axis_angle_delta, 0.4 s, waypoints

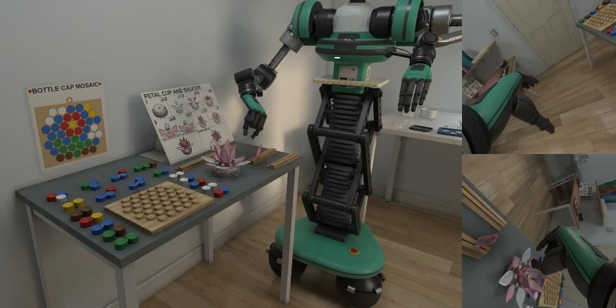R 527 -187 142, 40 -14 -91, 15 99 -8, 10, tips 15 29 125, 15 65 126, 7 44 74, -10 40 66, -21 39 59. L 415 292 276, 14 0 -99, -99 -4 -14, 96, tips 15 12 123, 21 -106 124, 4 -106 125, -13 -107 122, -28 -104 102. Base. Camera 1564 438 476, -78 -53 -32, -57 82 1

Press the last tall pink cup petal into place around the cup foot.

right position: -10.5 -0.4 -0.6; rotation: -0.03 0.02 -1.00 16.1; gripper: 1.1; thumb: 0.0 -0.1 0.0; index: 0.0 0.0 0.0; middle: 0.0 0.0 0.0; ring: 0.0 0.0 0.0; little: 0.0 0.0 0.0
left position: 0.0 0.0 0.0; rotation: 0.79 -0.53 0.31 0.1
base: 0.0 0.0 0.0
